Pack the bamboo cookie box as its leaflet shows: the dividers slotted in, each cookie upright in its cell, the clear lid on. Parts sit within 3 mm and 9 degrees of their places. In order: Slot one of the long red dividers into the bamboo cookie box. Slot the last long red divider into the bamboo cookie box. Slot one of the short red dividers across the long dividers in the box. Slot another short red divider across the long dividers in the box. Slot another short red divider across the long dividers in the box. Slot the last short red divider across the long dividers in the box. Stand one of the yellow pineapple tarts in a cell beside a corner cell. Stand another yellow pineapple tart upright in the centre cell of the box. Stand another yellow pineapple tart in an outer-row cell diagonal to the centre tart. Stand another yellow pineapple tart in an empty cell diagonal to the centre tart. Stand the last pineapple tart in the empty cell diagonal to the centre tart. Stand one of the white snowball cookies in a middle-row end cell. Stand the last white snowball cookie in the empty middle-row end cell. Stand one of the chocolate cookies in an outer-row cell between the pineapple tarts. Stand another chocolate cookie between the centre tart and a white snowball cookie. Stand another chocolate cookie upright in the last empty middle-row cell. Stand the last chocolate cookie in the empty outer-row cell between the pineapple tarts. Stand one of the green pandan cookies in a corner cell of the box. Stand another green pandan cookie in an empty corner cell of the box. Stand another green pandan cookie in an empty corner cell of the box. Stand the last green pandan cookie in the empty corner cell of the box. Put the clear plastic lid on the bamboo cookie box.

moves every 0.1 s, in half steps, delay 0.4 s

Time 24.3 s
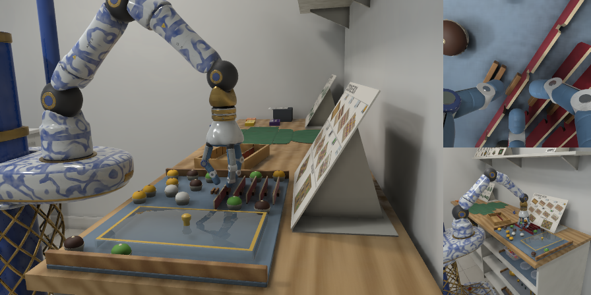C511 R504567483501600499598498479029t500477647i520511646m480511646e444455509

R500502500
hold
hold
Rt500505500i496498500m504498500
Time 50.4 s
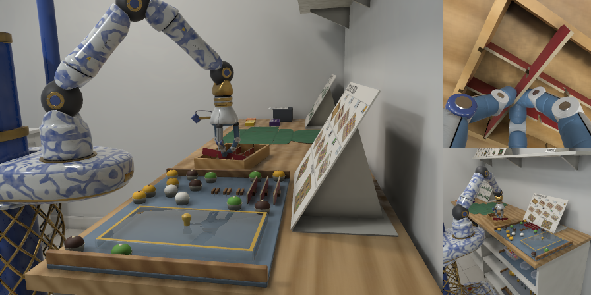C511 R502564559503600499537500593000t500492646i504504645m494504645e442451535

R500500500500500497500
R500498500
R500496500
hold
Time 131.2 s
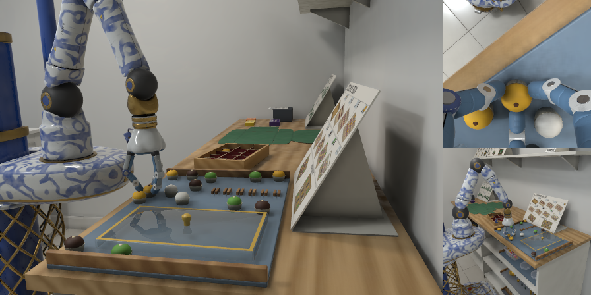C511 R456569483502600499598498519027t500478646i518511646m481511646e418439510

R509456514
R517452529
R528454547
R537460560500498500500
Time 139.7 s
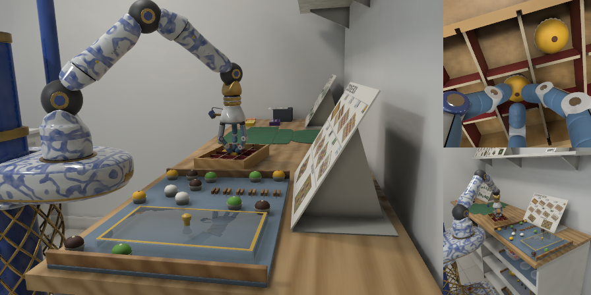C511 R511566577502600500592498538014t500485646i513508646m487508646e448459547

R499502499
R500502500
hold
R500500500
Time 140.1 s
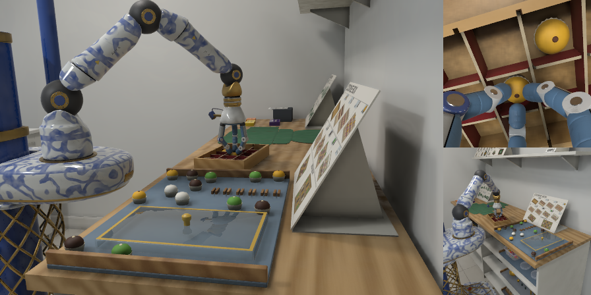C511 R511566577502600500592498538015t500485646i513508646m487508646e448459547

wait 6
R500500497
hold
R500500494i500500501
hold
R500500497
hold
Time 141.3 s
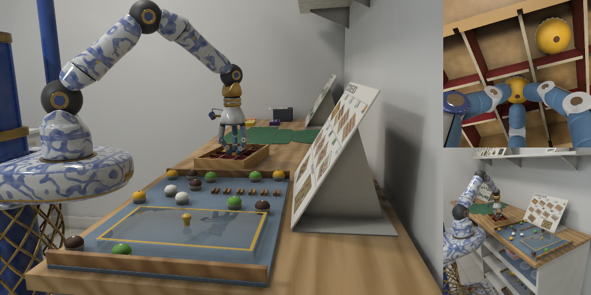C511 R511566577502600500592498538015t500484646i513508646m487508646e448459547

hold
R501496499t500495500i505502500m495503500
R501492499t500489500i511506499m490505500
R499486499i511506499m491505500
R497480500i506504499
R499476501i502501500
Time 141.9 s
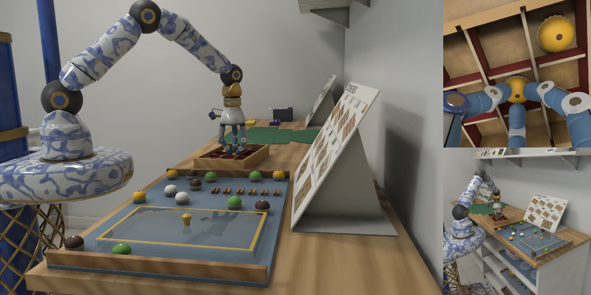C511 R511566576502600500592498538015t500484647i514508647m487508646e448459547

R500476500
R500482500
R500488500
hold
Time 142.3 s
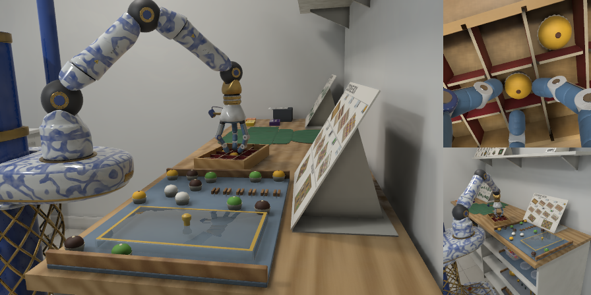C511 R510563576502600500592498538037t500474647i524513646m478513646e446457546

hold
hold
R497494492t500497500i502501500m497501500
R492486485
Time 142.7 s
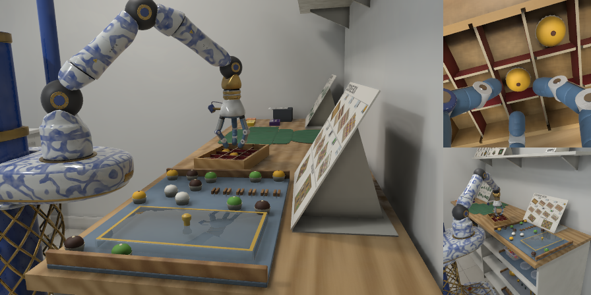C511 R510560576502600500592498538037t500474647i524513646m477513647e446456546

R486478474m498501500
R478472464i501501500
R470468446500498500500
R463470431
R456480420500496500500
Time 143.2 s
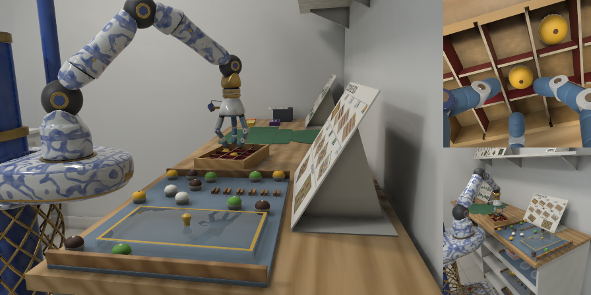C511 R509558574502600500592498538041t500471647i525514646m475514647e443453544

R452490416499496501500
R450496415499494501500
R450500415500494503500
R452500413500494503500
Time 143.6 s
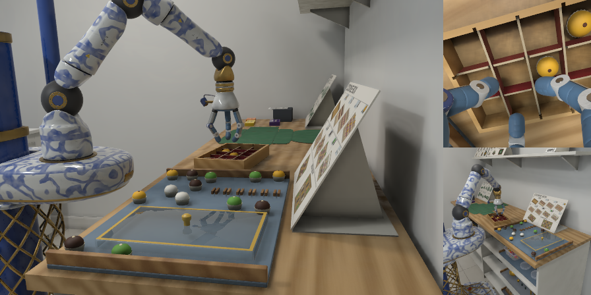C511 R503552562503600500592497539042t500471647i526515646m475514647e435445537

R452500413499496501500
R449498413499496501500
R449496413499494501500
R450498412499494501500
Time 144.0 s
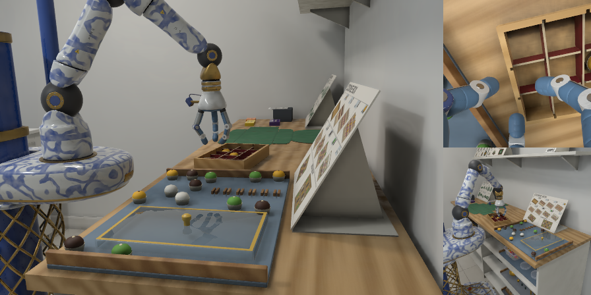C511 R492551544502600500590498543043t500471647i526515646m475514647e426440530

R453502412499496501500
R453502412499496501500
R452500413499494501500
R452500413499494501500
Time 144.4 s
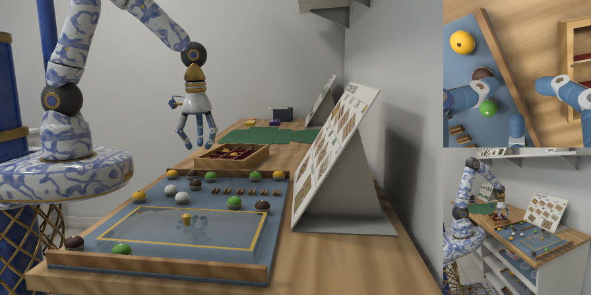C511 R481551526502600500588498547043t500471647i526515646m475514647e417436525

R452500413499494501500
R452500413
R453500415500496500500
R453502415500494500500
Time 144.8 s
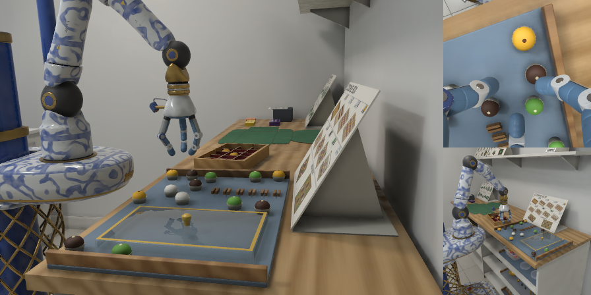C511 R471551508502600500587498550043t500471647i526515646m475514647e411434521

R453504415497494500500
R458516421497496500500
R464532432499498501500
R475542453499498501500
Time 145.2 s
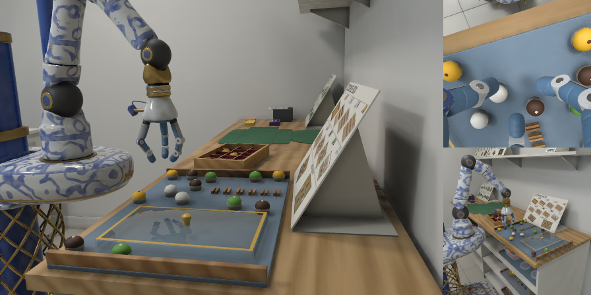C511 R461552490502600501585497553043t500471647i526515646m475514647e408434517

R484544472
R492534488
R497524494
hold
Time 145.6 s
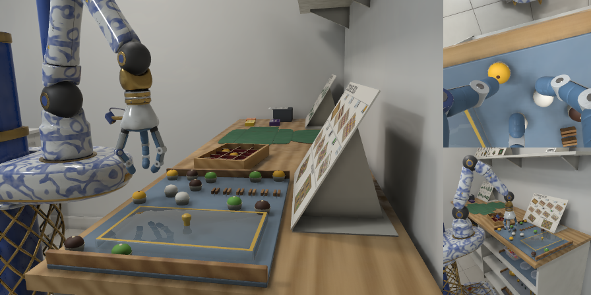C511 R453556474502600501583498556043t500471647i526515646m475514647e410436510

hold
hold
R500500500
hold
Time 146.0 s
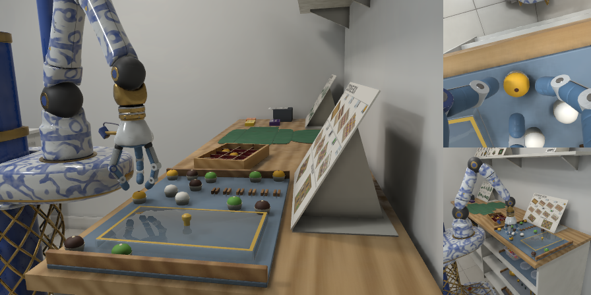C511 R451563471502600500583498556043t500471647i526515646m475514647e413438507

R500504500
R501506499
R501514499
R500520500
R500520500
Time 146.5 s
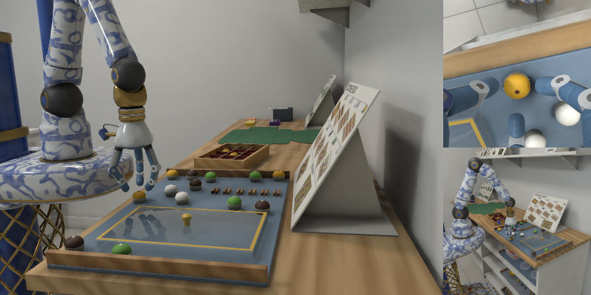C511 R451563471502600500583498556043t500471647i526515646m475514647e413438507

R500516500
R500514497
R499512499
hold
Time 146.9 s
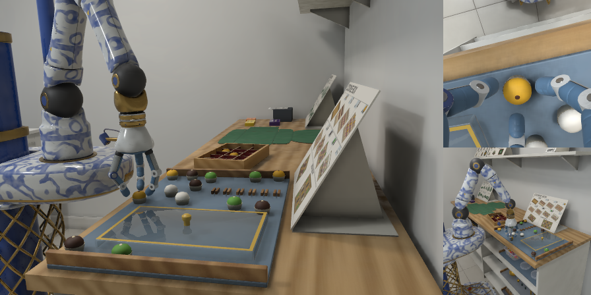C511 R451567471502600500583498556043t500471647i526515646m475514647e415439505

hold
hold
Rt500505500i496498500m504498500
hold
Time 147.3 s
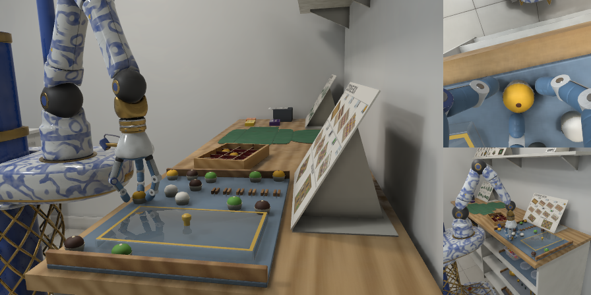C511 R451569471502600500583498556043t500471647i526515646m475514647e417440504

Rt500505500i496498500m504498500
Rt500505500i496498500m504498500
Rt500505500i496498500m504498500
Rt500505500i496497500m504498500
Rt500502499i498498499m503498499
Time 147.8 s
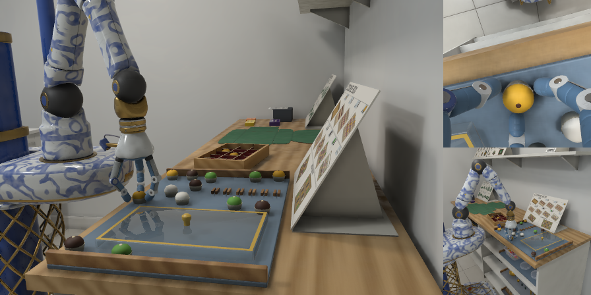C511 R451569471502600500583498556035t500475647i523513647m478513647e417440504

Rt500504498i493496497m507496497
Rt500506497i491495496m509495496
hold
hold
hold
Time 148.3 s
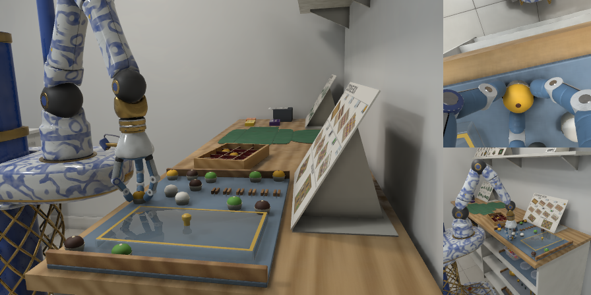C511 R451569471502600500583498556029t500478647i520512647m480511647e417440504

R500494500
R501486501
R501474501
R502466504
R505458515
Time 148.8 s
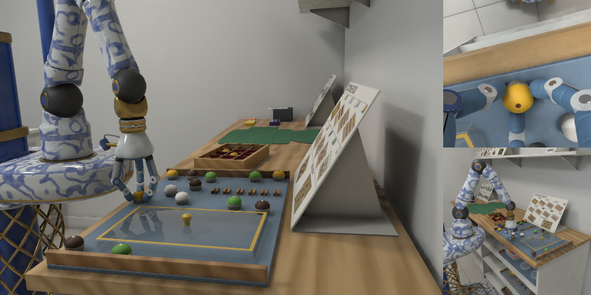C511 R451569471502600500583498556028t500479646i520511647m481511647e416440504

R510452531
R519454547
R529462561
R533474573
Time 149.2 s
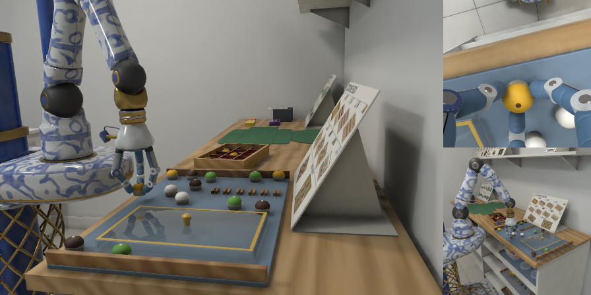C511 R452562472502600500583498556028t500479646i520511647m481511647e412437508

R535484583501498501500
R534492590
R536498592501498499500
R536498592501498499500
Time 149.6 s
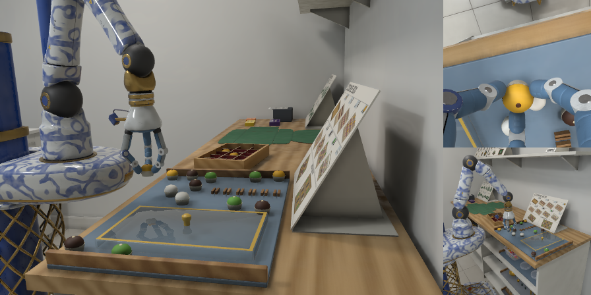C511 R457554485502600499583499556028t500479646i520511647m481511647e408434516

R537496590
R540496590503498500500
R543498590501496499500
R541500591
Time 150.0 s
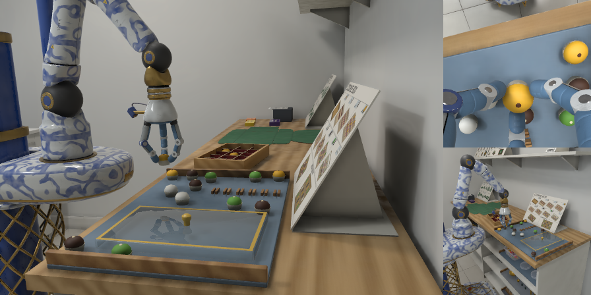C511 R464553504502600499582499557028t500479646i520511647m481511647e408434522

R540500590
R540500590
R541498591503498500500
R541498591
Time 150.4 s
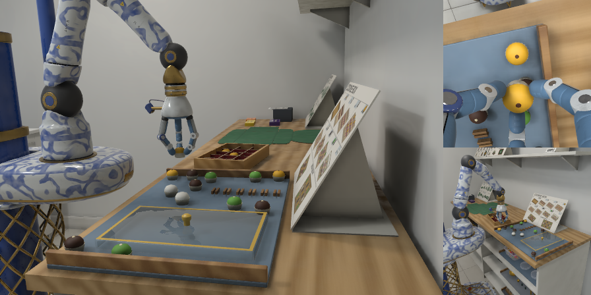C511 R473552523502600499581499558028t500479646i520511647m481511647e413435525

R541500589500498500500
R540502587500498500500
R540504587501498499500
R537506582
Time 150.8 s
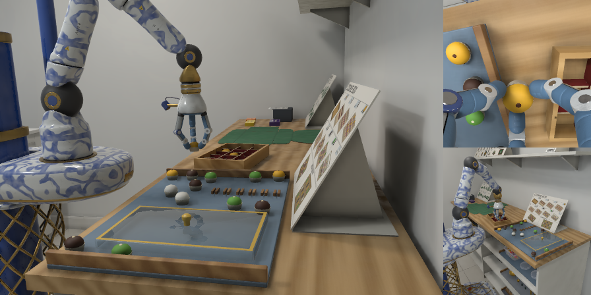C511 R482552542502600500581499559028t500479646i520511647m481511647e420437529

R532512575501498499500
R524528554
R514542532
R507544517
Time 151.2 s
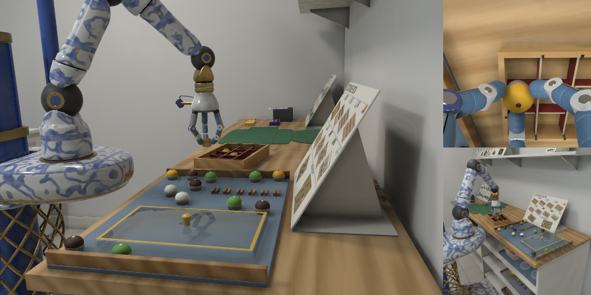C511 R490553560502600499580499560028t500479646i519511647m481511647e429442535

R502538510
R500528506
R500518500
R500508500
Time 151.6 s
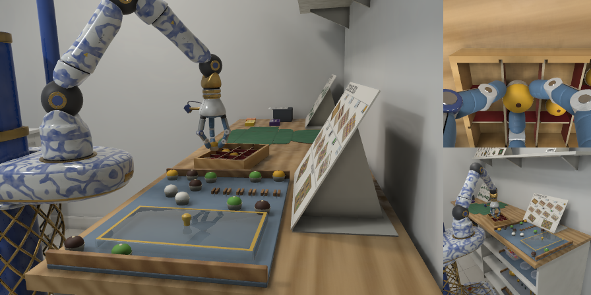C511 R494561568502600500580499560028t500479646i519511647m481511647e436447540

Rm507495496
R500500500
hold
R499500499t500504498i494497497m506496497
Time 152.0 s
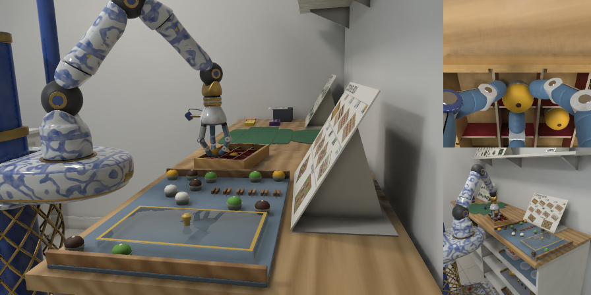C511 R494565569502600500580499561028t500479646i519511647m481511647e438449541

R497500500t500503499i495498498m504497498
R494502500t500502499i497498498m503498499
R496504502i498499499
R499504501t500502499m502499499
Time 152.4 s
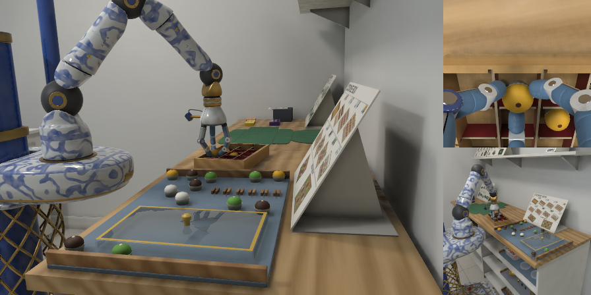C511 R494565569502600500580498561028t500479646i519511646m481511646e438449541

R500502500t500501499i499499499
Rt500501500
Ri499499500
Rm501499500
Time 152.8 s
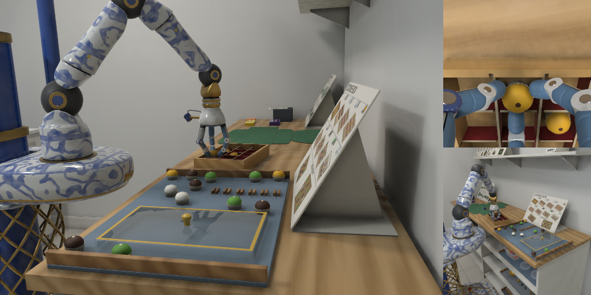C511 R493566569502600500580498561029t500478646i520511646m480511646e438449541

R500500500i499500500
Rt500500499m501500500
Rt500499500i500500499m500500499
Rt500498500i501500500m499500500
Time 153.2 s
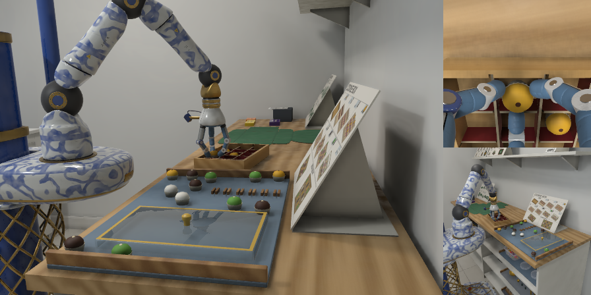C511 R493566569502600500580498561029t500478647i520511646m480511646e438449541

Rt500497500i502501500m498501500
Ri502501500
hold
Rt500497501
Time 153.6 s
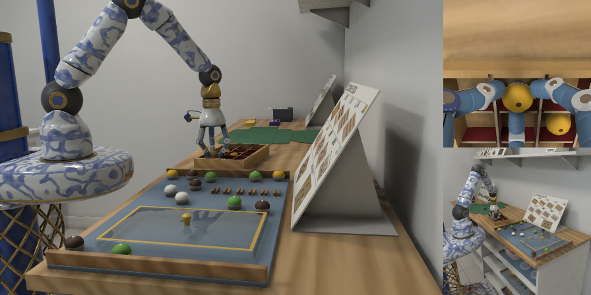C511 R493566569502600500580498561030t500477646i520512646m479511646e438449541

hold
hold
R500494500
R500486500
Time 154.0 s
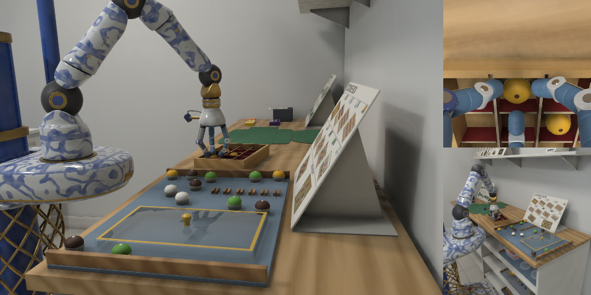C511 R493566569502600500580498561034t500475646i522513646m478512646e438449541

R499476499t500499500
R497470500
R497472500m499501500
R500482500
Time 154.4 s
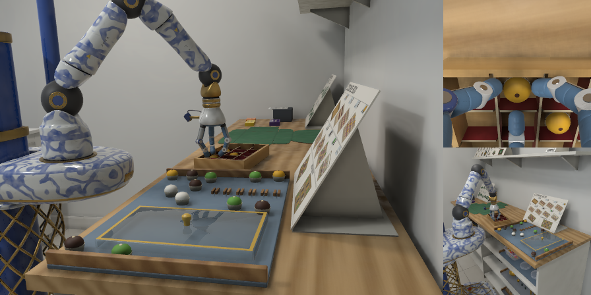C511 R493565569502600500580498561035t500474647i522513646m478512646e438448541

R500492500
hold
hold
hold
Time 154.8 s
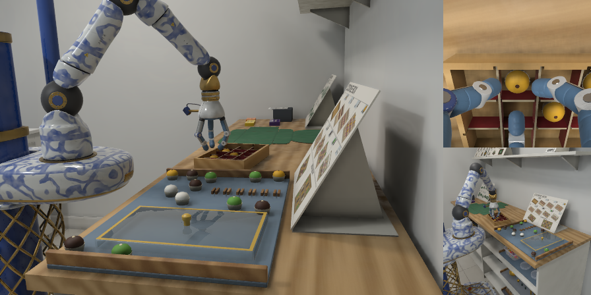C511 R493559569502600500580498561036t500473647i522513646m477513646e435446540

R498492496t500497500i503502500m498502500
R494482489
R489470479500504500500t500498500
R484466470500510500500
R481472461500522500500
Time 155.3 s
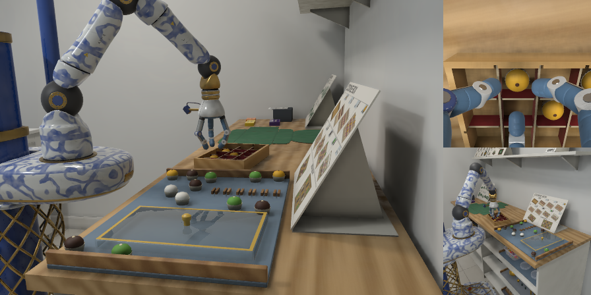C511 R493559569502600500580498561038t500473647i523513646m477513646e434445540

R478484459500530500500
R477494460501534501500
R477498460500536503500
R477498460499538501500
